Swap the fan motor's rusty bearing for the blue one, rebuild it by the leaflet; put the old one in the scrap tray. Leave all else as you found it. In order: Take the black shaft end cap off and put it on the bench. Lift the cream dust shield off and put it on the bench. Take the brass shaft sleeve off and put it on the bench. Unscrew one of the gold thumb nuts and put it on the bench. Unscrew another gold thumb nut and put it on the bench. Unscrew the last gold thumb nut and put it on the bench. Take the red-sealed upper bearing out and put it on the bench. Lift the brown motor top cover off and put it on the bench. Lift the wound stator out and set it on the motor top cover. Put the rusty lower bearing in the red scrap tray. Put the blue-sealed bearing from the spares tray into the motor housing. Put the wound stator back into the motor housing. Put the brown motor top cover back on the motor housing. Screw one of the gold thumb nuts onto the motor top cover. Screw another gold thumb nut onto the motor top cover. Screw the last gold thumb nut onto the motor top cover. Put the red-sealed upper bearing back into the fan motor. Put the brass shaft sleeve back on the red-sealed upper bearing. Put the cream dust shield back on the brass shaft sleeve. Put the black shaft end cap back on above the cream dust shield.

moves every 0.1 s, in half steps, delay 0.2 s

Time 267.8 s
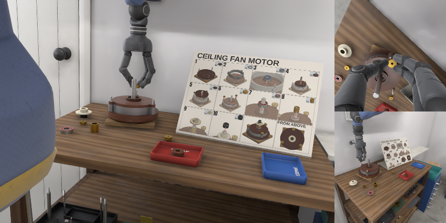C515 R473555549500600500593500537011t500484676i515516678m485520678e511426452

R495508499
R496508498
R496508498
R499508498
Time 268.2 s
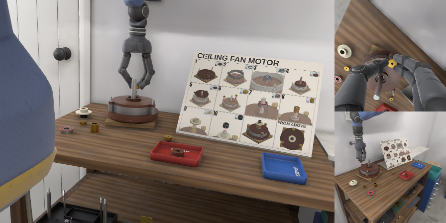C515 R472557549500600500593500537011t500484676i515516678m485520678e510427452

R499508498
R497508499
R497508499
R499508498
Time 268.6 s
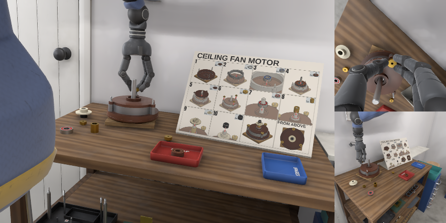C515 R472559549500600500593500537011t500484676i515516678m485520678e510428452

R499506498
R499506498
hold
hold
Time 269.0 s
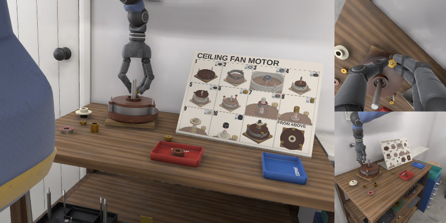C515 R472562549500600500593500537011t500484676i515516678m485519677e510430453

R497498499
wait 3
R499498498t500506497i500495498m500495498
R499500498t500501500i500499500m500499500
Rt500499500i500501500m500501500
R499500498t500498500i500503500m500503500
Rt500497500i500504500m500504500
Rt500492500i500507500m500507500
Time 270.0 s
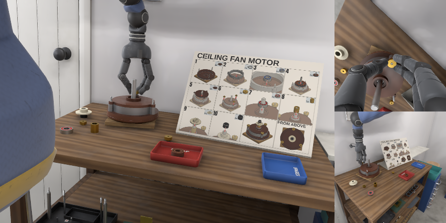C515 R472562549500600500593500537014t500482677i515517678m485520678e510430453

Rt500492499i500506500m500505500
Rt500495499m500501500
Rt500498500
hold
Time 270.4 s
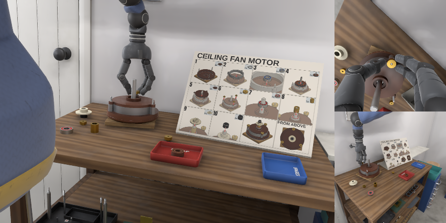C515 R472562549500600500593500537026t500475677i515522678m485526677e511430453

Rm500499501
hold
R499498498500498500500
R504496500500494500500
R506494499500492500500
hold
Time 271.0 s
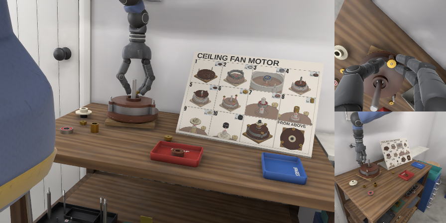C515 R472562549500600500593500538029t500473677i515524678m485525678e511430453

hold
R497498499t500503500i500499501m500497500
Rt500505500i500496501m500494500
Rt500505500i500496500
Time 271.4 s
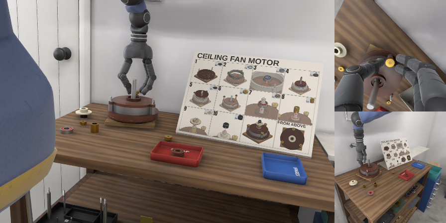C515 R473562549500600500591500541028t500474677i515524678m485524678e511430453

Rt500505500i500494500m500494500
Rt500499500i500494500m500494500
Rt500499500i500495500m500494500
Ri500494500m500494500
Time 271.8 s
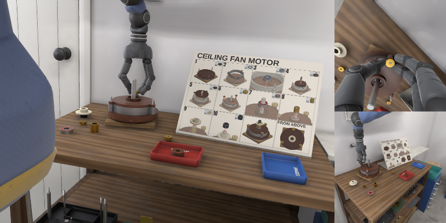C515 R473562549500600500591500541018t500478677i515519678m485518678e511430453

Ri500494500m500494500
Ri500494500m500499500
Ri500497500m500500499
Rt500506498i500497498m500495498
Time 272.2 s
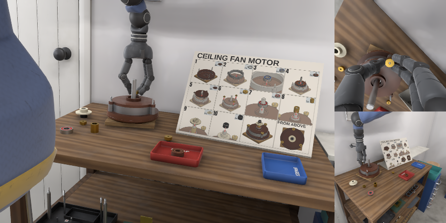C515 R474562549500600500591500541014t500476677i515513679m485513679e511430453

Rt500510497i500494497m500491497
Rt500510497m500490497
R496496498500502500500i500493497
R496498498500536500500t500509497
R496498498500580500500
R498498497502602499500t500510497i500492497m500490496
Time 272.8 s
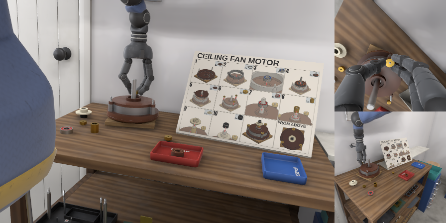C515 R473562549500600500593500537012t500478677i515512678m485513679e511430453

R496500498500608500500t500511496i500491496m500489495
R497498499500608500500t500512495i500490496m500488495
R497498499500606500500
R497498499500602500500
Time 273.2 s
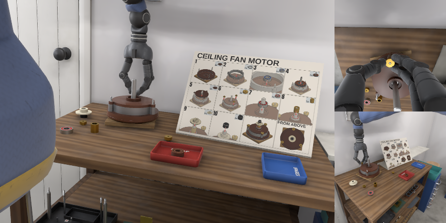C515 R474562549500600500592500462011t500478677i515512678m485512679e516438453

R497498499500602500500
R497498499500602500500
R497496499500602500500
R497498499499598498500e496530505
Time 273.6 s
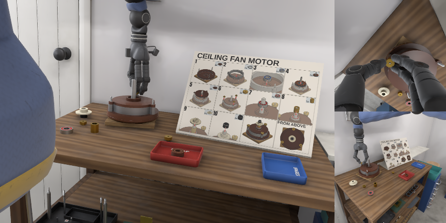C515 R474562549499600500529500404011t500479676i515512678m485512679e521448454

R497498499499598498500
R497496499502598499500
R498498501502598499500
R498498501500598500500
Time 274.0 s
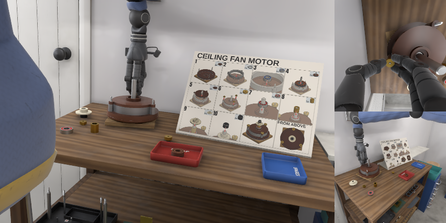C515 R474562549500600500456500410011t500479676i515512678m485512679e523454454

R497496499500596500500
R497496499500596500500
R500498500500594500500e493518504
R499496498499594498500
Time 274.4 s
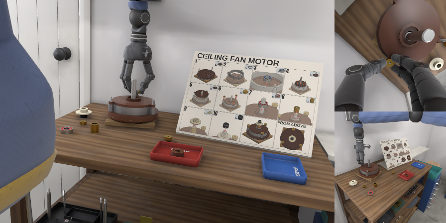C515 R474562549499600500407500464011t500479676i515512678m485512679e524461454

R497496499501594497500e493510504
R497498499502592499500e493502504
R499498498500594500500e490498503
R499496498500594500500e490504503
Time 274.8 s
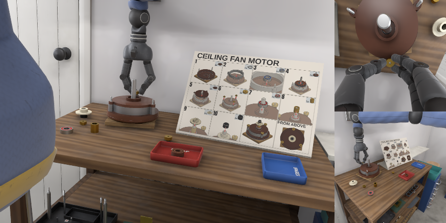C515 R473562549500600500406500535011t500479676i515512678m485512678e524462454

R499496498500592500500e495506503
R499496498500592500500e492504502
R499496498500594500500e489502504
R499496498500594500500e489502504
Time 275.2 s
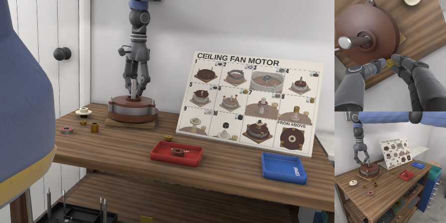C515 R473562549500600500452500588011t500478676i515511678m485512678e524461454

R499496498500594500500t500507498i500494498m500493498e493506504
R498496497500594500500t500501500i500499500m500499500e495508503
R498498497500584500500t500499500i500501500m500501500e489496504
R498496497499520498500t500498500i500503500m500502500e486484504
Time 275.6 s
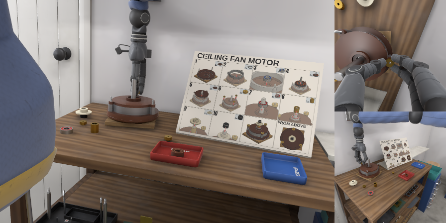C515 R473562549500600500514500599012t500478676i515512678m485512679e524462454

R498496497500444500500t500496499i500504499m500503499
R497498499500408500500t500494499i500508499m500508499e488478503
R498500497500402500500t500494500i500512499m500513499
R497494499502402499500t500498501i500511500m500510500e487472501
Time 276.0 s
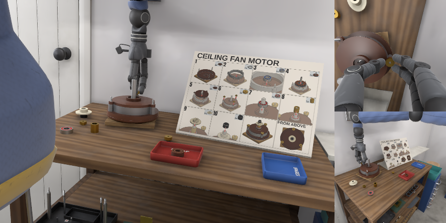C515 R474562549500600500510500599018t500475676i515516678m485515678e524458454

R497496499500404500500t500502501i500505501m500505500
R496496498500402500500i500500501
R499496498500400500500i500498500m500499500e483474503
R499496498500398500500t500501500
